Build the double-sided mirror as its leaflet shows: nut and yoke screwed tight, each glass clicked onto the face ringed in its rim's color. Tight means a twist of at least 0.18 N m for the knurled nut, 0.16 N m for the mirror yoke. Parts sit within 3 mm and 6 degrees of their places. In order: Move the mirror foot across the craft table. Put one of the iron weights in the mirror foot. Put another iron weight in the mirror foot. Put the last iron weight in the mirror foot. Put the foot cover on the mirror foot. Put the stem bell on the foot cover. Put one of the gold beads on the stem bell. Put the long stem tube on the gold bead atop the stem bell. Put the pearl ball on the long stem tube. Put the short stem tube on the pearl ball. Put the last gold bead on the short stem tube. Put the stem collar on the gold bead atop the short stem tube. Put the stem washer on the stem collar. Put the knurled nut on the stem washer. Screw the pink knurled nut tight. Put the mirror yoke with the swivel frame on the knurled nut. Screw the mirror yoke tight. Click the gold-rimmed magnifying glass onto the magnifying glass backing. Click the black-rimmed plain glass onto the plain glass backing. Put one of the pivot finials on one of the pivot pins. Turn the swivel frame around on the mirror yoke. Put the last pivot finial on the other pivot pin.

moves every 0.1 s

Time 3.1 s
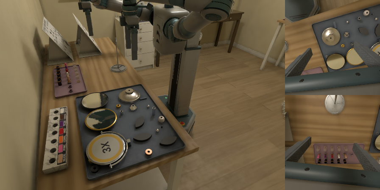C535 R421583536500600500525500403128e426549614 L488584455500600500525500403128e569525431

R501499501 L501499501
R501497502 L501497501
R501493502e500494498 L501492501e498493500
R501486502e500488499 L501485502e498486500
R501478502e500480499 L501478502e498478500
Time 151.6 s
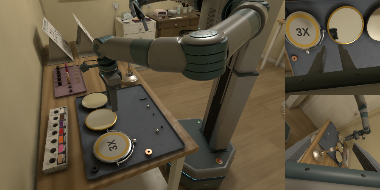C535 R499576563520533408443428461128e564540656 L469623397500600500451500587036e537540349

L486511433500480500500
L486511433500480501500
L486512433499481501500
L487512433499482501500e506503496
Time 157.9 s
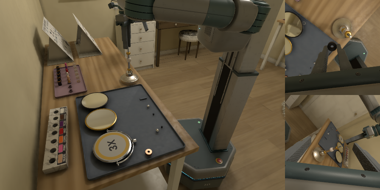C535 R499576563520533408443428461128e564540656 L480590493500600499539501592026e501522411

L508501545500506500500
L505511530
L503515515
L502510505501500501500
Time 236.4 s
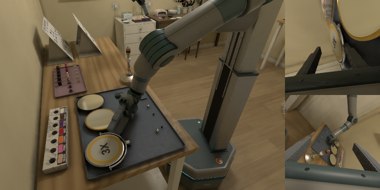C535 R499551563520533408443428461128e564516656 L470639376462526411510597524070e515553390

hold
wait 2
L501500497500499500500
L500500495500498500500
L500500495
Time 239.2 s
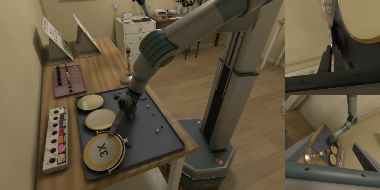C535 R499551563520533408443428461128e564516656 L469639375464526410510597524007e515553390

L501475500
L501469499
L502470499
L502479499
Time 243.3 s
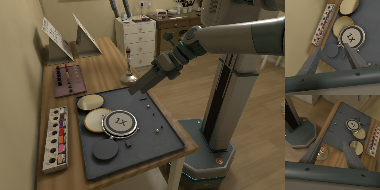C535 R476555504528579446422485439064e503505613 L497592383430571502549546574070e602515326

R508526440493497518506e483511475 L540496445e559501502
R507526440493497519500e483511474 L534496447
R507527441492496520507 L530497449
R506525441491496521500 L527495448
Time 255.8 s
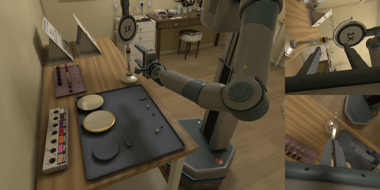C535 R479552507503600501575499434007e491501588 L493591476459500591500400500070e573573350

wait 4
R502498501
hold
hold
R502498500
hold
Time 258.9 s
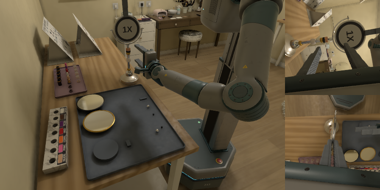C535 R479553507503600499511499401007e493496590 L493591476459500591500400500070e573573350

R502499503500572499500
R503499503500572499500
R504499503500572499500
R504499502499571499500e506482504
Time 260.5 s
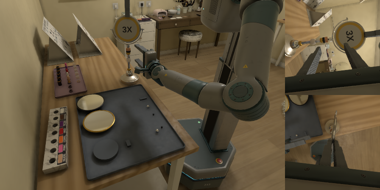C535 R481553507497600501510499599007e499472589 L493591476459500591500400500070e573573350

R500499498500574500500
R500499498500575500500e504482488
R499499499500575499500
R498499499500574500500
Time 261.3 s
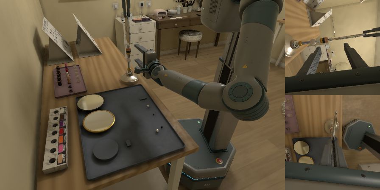C535 R480554506501600503598499520007e501463583 L493591476459500591500400500070e573573350

hold
hold
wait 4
R501505503498476500540e497510507
R501509504496452501540e495519514
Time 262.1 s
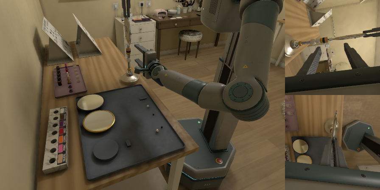C535 R480554506501600502595499533022e501463583 L493591476459500591500400500070e573573350

R500509505496433500540e493525516
R500505503498427500540
R501501502499426500540
R501500500500426501540
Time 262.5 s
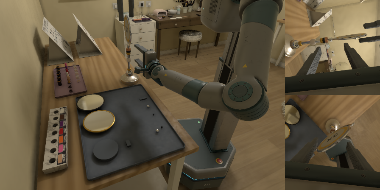C535 R480556507500600500538500593102e499471588 L493591476459500591500400500070e573573350

R502499500500427501540e494519504
R501499501500427501512
R501499501500426500500
R501499501500426500500e495516502
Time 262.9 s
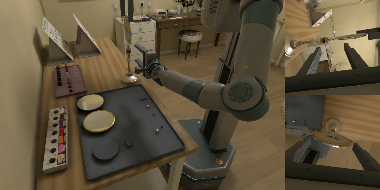C535 R480556507500600500454500589128e497477589 L493591476459500591500400500070e573573350

R501499501500426500500
R502499501500427500500
R502499501500427500500e496514502
R501500501500427500500
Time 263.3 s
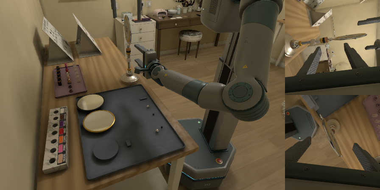C535 R480556507500600500402500522128e496482590 L493591476459500591500400500070e573573350

R501500501500426500500
R501500501499426500500
R501499501500427500500e496515501
R501499501500427500500
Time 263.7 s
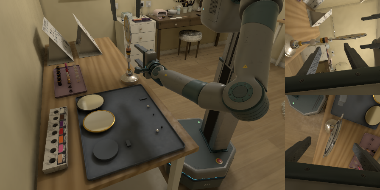C535 R480556507500600500421500439128e495487591 L493591476459500591500400500070e573573350

R501499501500427501500e497510499
R502500500500426500500
R502499500500426500500
R501499501500427500500e497512499
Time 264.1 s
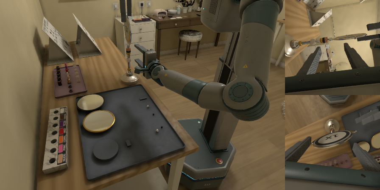C535 R480556507500600500496500400128e494491591 L493591476459500591500400500070e573573350

R501499501500428501500
R501500501500429501500
R501499501500428501500e498510499
R501500501500430500460
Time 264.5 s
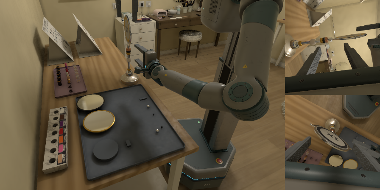C535 R480556507500600500573500431123e493495591 L493591476459500591500400500070e573573350

R501499501500449500460
R502499501500472500460
R502500500500490500460
R502500500500498500460
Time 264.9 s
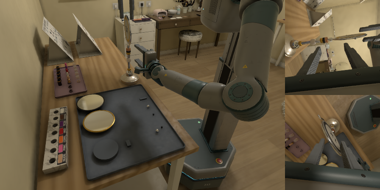C535 R480556507500600500592500461034e493497591 L493591476459500591500400500070e573573350

R501500500500500500466
R501499501
hold
R501499501500503500500
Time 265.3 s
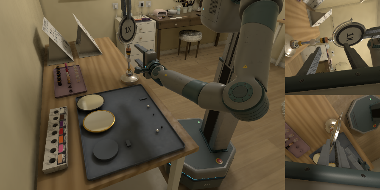C535 R480556507500600500592500460014e493497591 L493591476459500591500400500070e573573350

R501499501500522500500
R501499501500544500500e501493500
R501499501500562500500
R501499501500569500500
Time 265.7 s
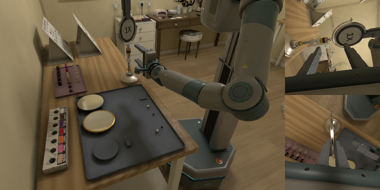C535 R480556507500600500561500421015e493495591 L493591476459500591500400500070e573573350

R502499501500571500500e502490500
R501499501500572500500
R501499501500572500500
R501499501500572500500e502489499
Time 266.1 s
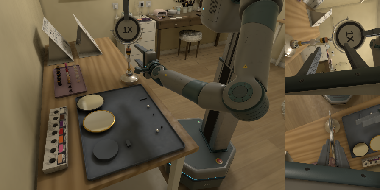C535 R480556507500600500481500402015e494491591 L493591476459500591500400500070e573573350

R501499500500572500500
R501499500500572500500
R501499500499572500500e503488500
R501499501499572500500
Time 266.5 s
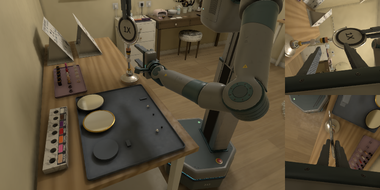C535 R480556507500600500414500450015e494487591 L493591476459500591500400500070e573573350

R502499501500572500500
R502499501500572500500
R501499500500572500500e503487498
R501498500500572500500
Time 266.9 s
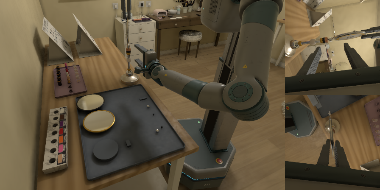C535 R480556507500600500405500532015e496483590 L493591476459500591500400500070e573573350

R501498500500572500500
R501498500500572500500e504485497
R501499501500571500500
R501499501500571500500
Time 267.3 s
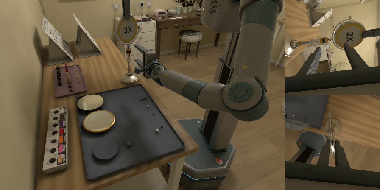C535 R480556507500600500461500592015e497478590 L493591476459500591500400500070e573573350

R501499501500572500500e504485496
R501499501500573500500
R501499501500574500500
R501499501500575500500e506481494
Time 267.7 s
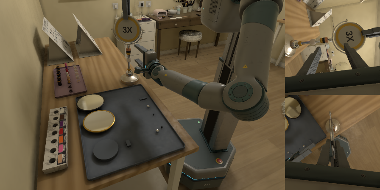C535 R480556507500600499545500590015e499472589 L493591476459500591500400500070e573573350

R501499501500575500500
R501499500500576500500
R502499500500573500500
R502499500500553500500
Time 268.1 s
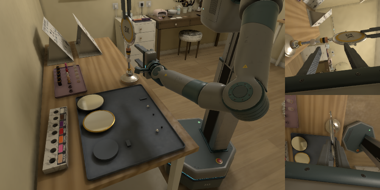C535 R480556507500600499597500523015e501466586 L493591476459500591500400500070e573573350

R502498501500529500500
R501499501
hold
hold
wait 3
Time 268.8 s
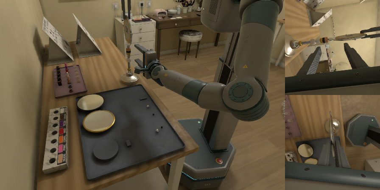C535 R480556507500600500600500508015e502464586 L493591476459500591500400500070e573573350

R500498501
hold
hold
hold
R501500501500476500540
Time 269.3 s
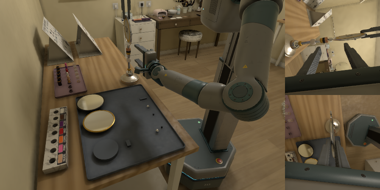C535 R480556507500600500600500508015e502464586 L493591476459500591500400500070e573573350

R502500501500451500540e494514503
R502501501500432500540
R501500501500426501540
R501500501500426501540
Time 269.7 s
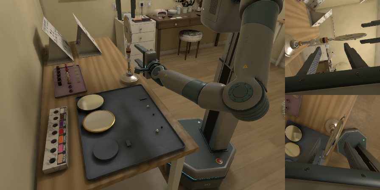C535 R480556507500600500574500567088e500469587 L493591476459500591500400500070e573573350

R501500501500427501540e493519504
R502500501500428500532
R501499501500428500500
R501499500500428500500e495516504
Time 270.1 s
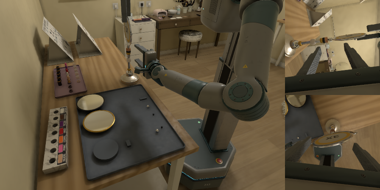C535 R480556507500600500497500600128e498475589 L493591476459500591500400500070e573573350

R501499501500429500500
R501500501500429500500
R501500501500429500500e495516502
R501500501499428500500
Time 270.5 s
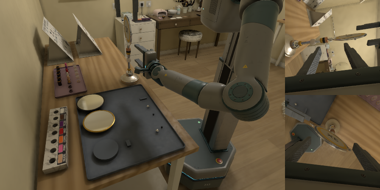C535 R480556507500600500423500564128e496481590 L493591476459500591500400500070e573573350

R501499501499428500500
R502499501499428500500e496515500
R502499501500429501500
R501499501500429501500
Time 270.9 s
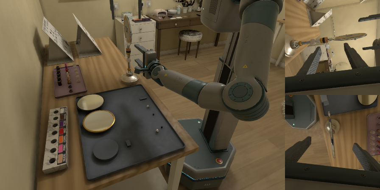C535 R480556507500600499401500484128e495485591 L493591476459500591500400500070e573573350

R501499501500429501500e497511500
R501500501500429500500
R501499501500428500500
R501500501500428500500
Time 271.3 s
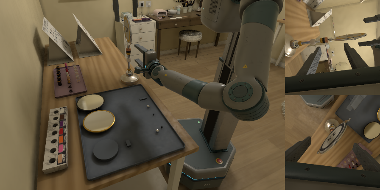C535 R480556507500600500447500415128e494489591 L493591476459500591500400500070e573573350

R501499500500428500500e497511499
R501499500500429501500
R501499500500429501500
R502499501500429501500
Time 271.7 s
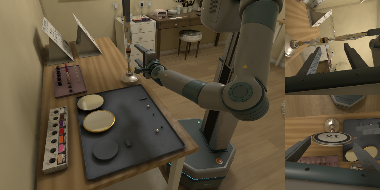C535 R480556507500600499528499404128e493493591 L493591476459500591500400500070e573573350

R501499501500429501500e498509499
R501500501500431500460
R501499501500450500460
R502500501500472500460
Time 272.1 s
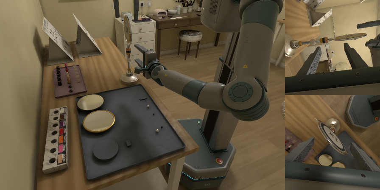C535 R480556507500600499588499452095e493496591 L493591476459500591500400500070e573573350

R502500501500490500460
R502500501500498500460
R501499501500500500460
R501499500500501501468
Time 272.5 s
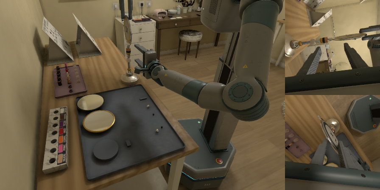C535 R480556507501600499592499460019e493497591 L493591476459500591500400500070e573573350

hold
R501499501500503500500
R501499501500521500500
R501499501500544500500
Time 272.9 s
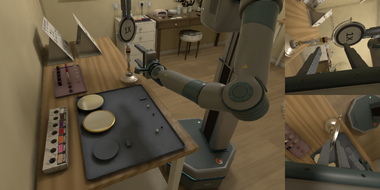C535 R480556507500600500589500454015e493497591 L493591476459500591500400500070e573573350

R501499501500562500500e501491498
R501499501500569500500
R501499501500571500500
R501499501500572500500e502489500
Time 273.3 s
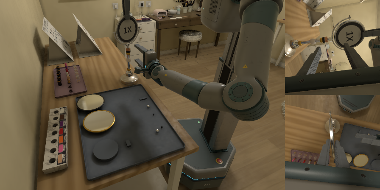C535 R480556507500600500533500406015e493494591 L493591476459500591500400500070e573573350

R502499501500572500500
R501499501500572500497
R501499501499572500509e502491499
R501499501499572500500
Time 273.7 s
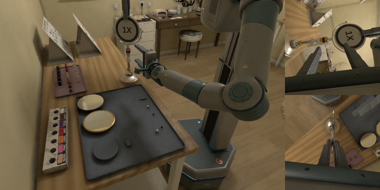C535 R480556507500600500451500413014e494490591 L493591476459500591500400500070e573573350

R502499501499572500500e503487499
R502499500500572499500
R502499501500572499500
R501499500500572500500e503487498
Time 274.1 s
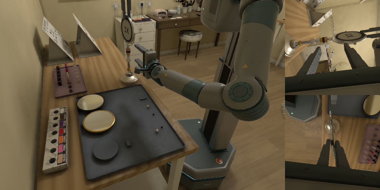C535 R480556507500600500402500480014e495485590 L493591476459500591500400500070e573573350

R501499501500572500500
R501499501500572500500
R501499501500572500500
R501499501500572500500e503487497
